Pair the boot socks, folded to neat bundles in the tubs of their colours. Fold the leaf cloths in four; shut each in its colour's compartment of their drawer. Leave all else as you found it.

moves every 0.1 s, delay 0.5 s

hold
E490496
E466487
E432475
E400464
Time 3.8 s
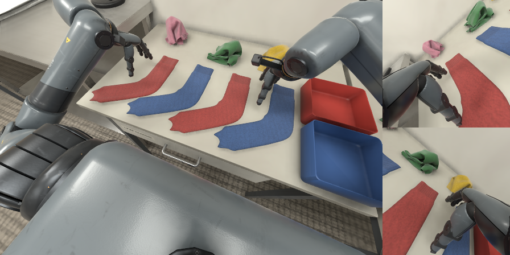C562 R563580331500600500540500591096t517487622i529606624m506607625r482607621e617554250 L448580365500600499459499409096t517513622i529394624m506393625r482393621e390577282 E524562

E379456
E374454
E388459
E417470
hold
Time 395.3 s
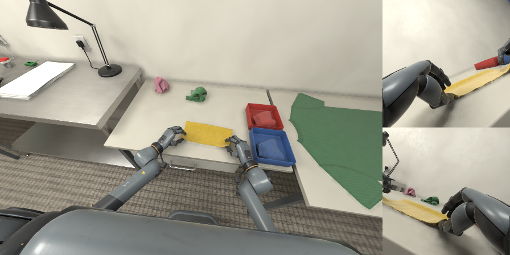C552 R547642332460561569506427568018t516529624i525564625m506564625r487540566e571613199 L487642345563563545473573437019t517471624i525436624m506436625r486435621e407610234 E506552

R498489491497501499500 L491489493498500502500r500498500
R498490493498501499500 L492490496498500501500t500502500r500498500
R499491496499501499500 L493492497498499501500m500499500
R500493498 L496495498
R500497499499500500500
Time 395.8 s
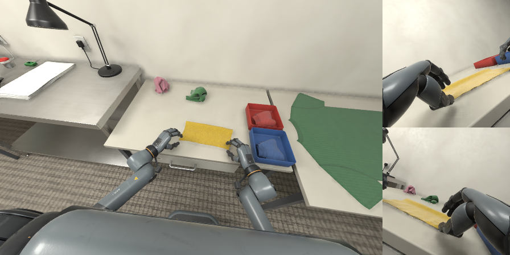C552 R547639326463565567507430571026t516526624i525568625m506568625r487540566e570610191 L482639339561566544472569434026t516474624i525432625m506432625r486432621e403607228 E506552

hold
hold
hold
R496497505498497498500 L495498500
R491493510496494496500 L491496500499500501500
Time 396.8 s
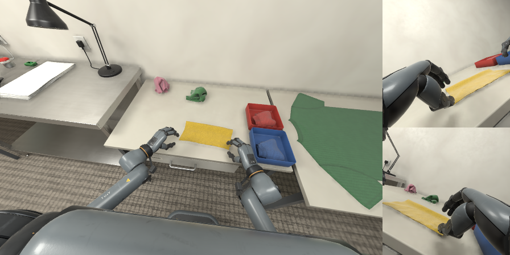C552 R546633323465569563505434575030t516524624i526570625m506570625r487540566e574607189 L477634337558569542471567431031t516477624i526430625m506429625r485429621e399603225 E506552

R481494518491486492500e538463568 L486492502498500502500
R481497517493486492500e526463564 L485492502498499502500
R481498517495486491500e516464560 L486492502498499502500
R480499517496485491500e507465558 L488491503499500502500
R478500517497484491500 L488492504498500502500
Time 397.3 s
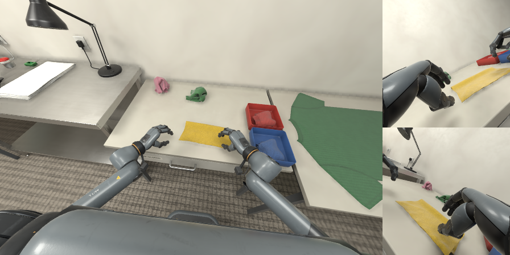C552 R537628332462581544479446581031t516523624i526571625m506570625r487540566e605599215 L469631337556572540469563429031t516477624i526430625m506429625r485429621e392597226 E506552

R477502517497484492500 L489492505498500503500
R477502517497484492500 L489492505498500503500
R477502517498484491500 L490491506498500502500
R477502517498484491500 L490490507498500502500
R476503517498484491500 L489490508498499503500
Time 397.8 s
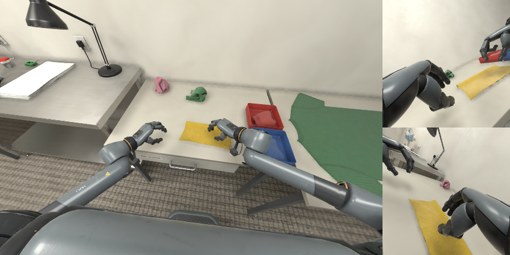C552 R527627341467591525451461578031t516523624i526571625m506570625r487540566e617581248 L462627338553576538467560427031t516477624i526430625m506429625r485429621e385589227 E506552

R477504516498485491500 L489491509498499503500
R479506515498485491500 L488490509498500502500
R480506514498485491500 L487489509498500503500
R481507513498486491500 L486489510498499503500
R481510509498486492500e467506518 L485489512498499503500
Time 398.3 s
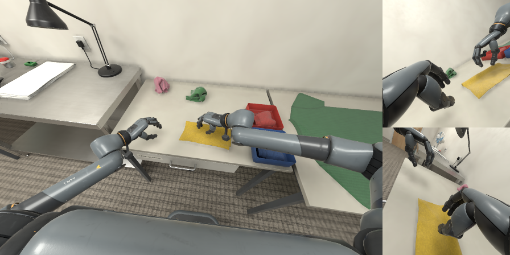C552 R515629350477597512425475561031t516523624i526571625m506570625r487540566e610562276 L456622341549580535465555424031t516477624i526430625m506429625r485429621e380581232 E506552

R484515506498488494500 L485489514497499505500
R488520505499492496500 L486490515496499506500
R492520504499495497500 L487492514496499505500
R494515503499496497500 L489494511498499503500
R497509501 L494496506499499502500
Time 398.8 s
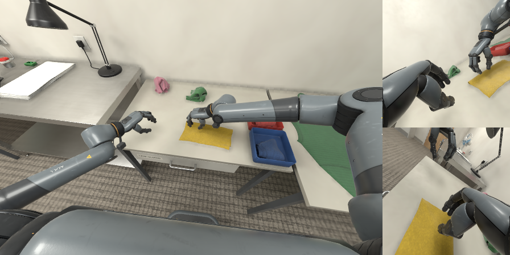C552 R504633358491600504408490538031t516523624i526571625m506570625r487540566e590546296 L450617346545583532463550422031t516477624i526430625m506429625r485429621e375571237 E506552

hold
hold
hold
hold
hold
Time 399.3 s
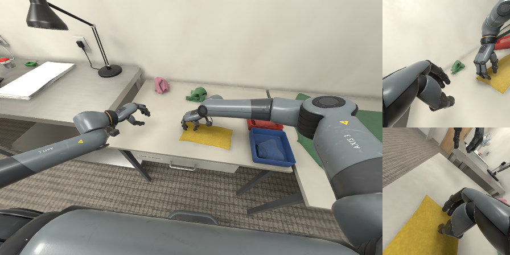C552 R498643360499600500403499523031t516523624i526571625m506570625r487540566e579556300 L442613354537588528460543419031t516477624i526430625m506429625r485429621e372557245 E506552

R499502500
R500507500
R500509499
R500507500
R501505500
R501505500m500501500
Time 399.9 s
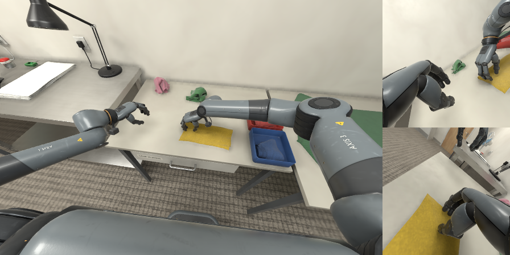C552 R498644360500600500403500523031t516523624i526571625m506570625r487540566e578556300 L441613354536589528460542418031t516477624i526430625m506429625r485429621e372556246 E506552

Rt501500500m500502500
hold
Ri500501500m500502500
Rm500502500
hold
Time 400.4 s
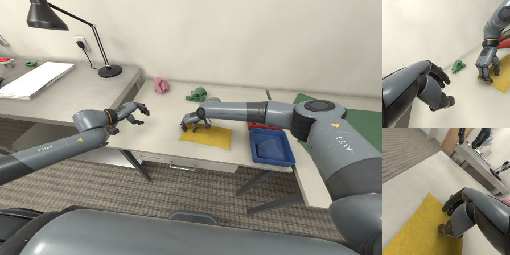C552 R498646360499600501403499523031t516523624i526571625m506570625r487540566e577558300 L441613354536589528460542418031t516477624i526430625m506429625r485429621e372556246 E506552

Rt500500499i500501500
hold
Rt500504499i500499500m500500501
R501504499t501512498i500495499m500496499r500501498
Rt502522495i499490498m500491497r500500497
Rt503526492i499487497m500488496r500500497
R502504499t502523491i499487497m500488496r500500497
R501504499t501511496i499492498m500493498r500500497
Rt500500501i500496500m500499501r500500497
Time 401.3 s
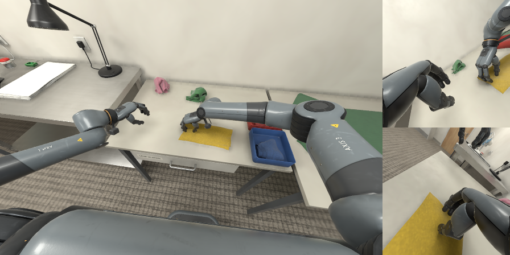C552 R498646361499600501403499523030t517524623i526570624m506570624r487540566e577559300 L441613354536589528460542418031t516477624i526430625m506429625r485429621e372556246 E506552

R501504500t499495503i500498500m500502502r500500497
Rt499494503i500499500m500503502r500500499
Rt499490504i500502501m500504502r500500502
R502505499t499486504i501506502m500506503r500500506
Rt499486503i501507502m500506502r500500506
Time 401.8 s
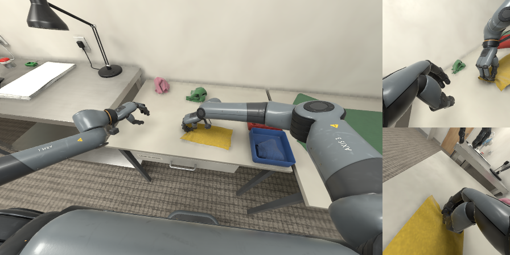C552 R498647361499600501403499523000t519548617i525559622m506556620r487540561e577559300 L441613354536589528460542418031t516477624i526430625m506429625r485429621e372556246 E506552

Rt499487503i501508503m500506503
R501505499t500488502i501508502m500506502r500500502
Rt500493502i500505502m500502502
R501505499
Rt500498501m500502501
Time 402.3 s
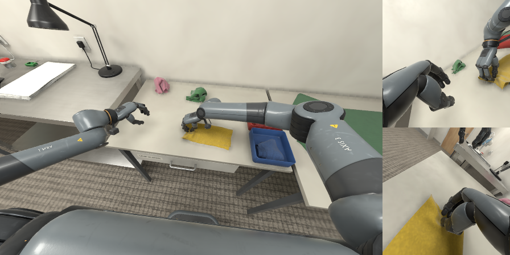C552 R498647361499600501403499523005t517538621i525559623m506561623r487540564e577559300 L441613354536589528460542418031t516477624i526430625m506429625r485429621e372556247 E506552

Rt501512497i500497499m500495498r500500499
R501505499t503524491i499490496m500489495r500500497
Rt503528488i499487495m500487494
Rt503523489i499488496m500489495r500500497
Ri499487496r500500497
Rt504520489i499486495m500493497r500500497
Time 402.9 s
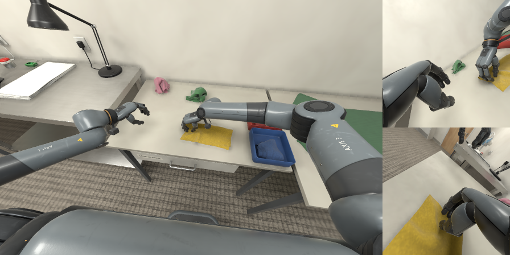C552 R498647361499600501403499523013t517532623i525561624m506562624r487540567e577559300 L441613354536589528460542418031t516477624i526430625m506429625r485429621e372556247 E506552

R501504500t503516491m500492497r500500497
Rt503515493i499489496r500500497
Rt503513494m500493498
Rt504517491i499487495m500492496r500501498
Rt504519490i499485494m500491496
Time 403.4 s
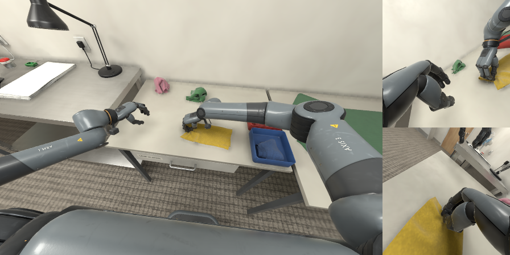C552 R498647360499600501403499523000t518551617i524555622m506552620r487540563e577559300 L441613354536589528460542418031t516477624i526430625m506429625r485429621e372556246 E506552

Rr500501499
Rt504519489m500490495r500501499
Rt504520489i499485494r500501499
R501504500r500501499
Ri499484493
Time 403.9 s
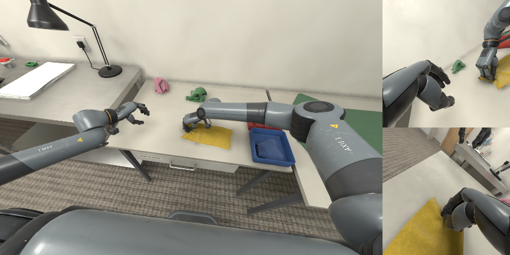C552 R498647361499600501403499523000t517550618i524555623m506551621r487541558e577559300 L441613354536589528460542418031t516477624i526430625m506429625r485429621e372556247 E506552

Rm500490495
Rt504521488
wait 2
R501499500500500500500
R503496499500500501500
R504491499500500502500m500489494
R506486498501500503500i499483492
R507483497501500503500
R507484498500500503500
R500501500500500500500t500490505i500500501m500504503r500498510
Rt500492505i500497501m500501503
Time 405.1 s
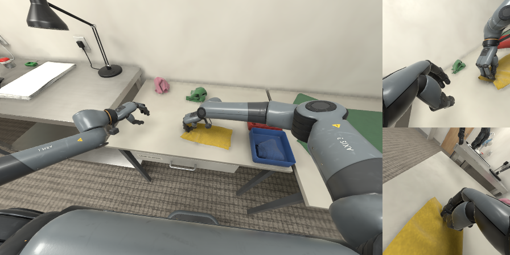C552 R498646360499600501403498523000t517551619i524555624m506550621r486543557e578558300 L441613354536589528460542418031t516477624i526430625m506429625r485429621e372556246 E506552

Ri500496500
Rt500502499i499493497m500498499r500500502
Rt502518492i499485494m500491495r500500498
Rt504527485i498480491m500487492r500500497
Rt503520489i499484493m500491494r500500498
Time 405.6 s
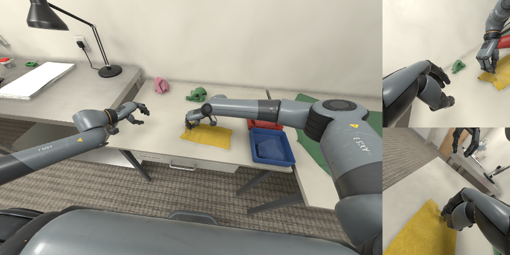C552 R500640360495600502403494523000t517550619i524556624m506551622r487542559e583556298 L441613354536589528460542418031t516477624i526430625m506429625r485429621e372556246 E506552

Rt501507497i499490496m500497498r500500501
R500500501500500501500t500488502i500502499m500509502r500500503
R501500501t500485503i501505500m500510502
R502500501500500501500i500503500m500509502
R502501501500500501500i500502500m500504501
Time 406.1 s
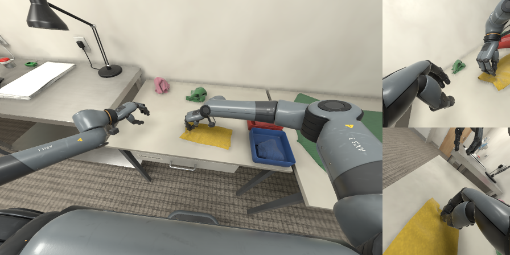C552 R500641360495600502403495523000t517549621i524556625m506549623r487540564e583557299 L441613354536589528460542418031t516477624i526430625m506429625r485429621e372556246 E506552

R502504502500500501500t500493500i500504499m500505500
R503507503500500501500t500489500i501509500m500510500
R503506503t500485500i501514500m500515500
Rt500486500i501514500m500514500
Ri501509500
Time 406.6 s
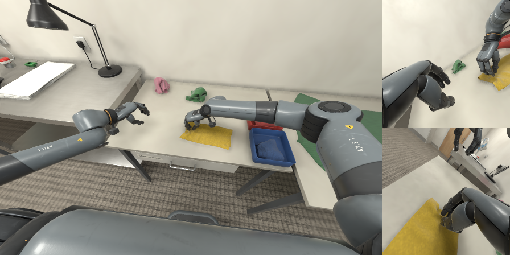C552 R500641360494600502403494523005t517537623i525559625m506558624r487540566e583558298 L441613354536589528460542418031t516477624i526430625m506429625r485429621e372556246 E506552

hold
hold
hold
R501501500
R500504500
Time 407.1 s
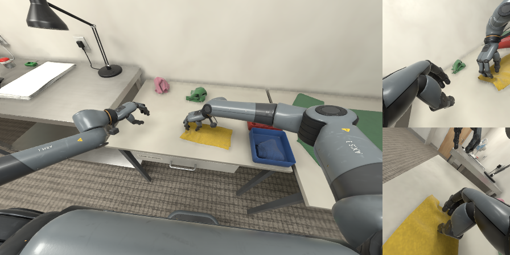C552 R501644361493600502403493523036t517521624i526573625m506573624r487540567e583560298 L441613354536589528460542418031t516477624i526430625m506429625r485429621e372556246 E506552

R500509500
R500509500
R500506500
R500506500
Rt499500500
R500505499
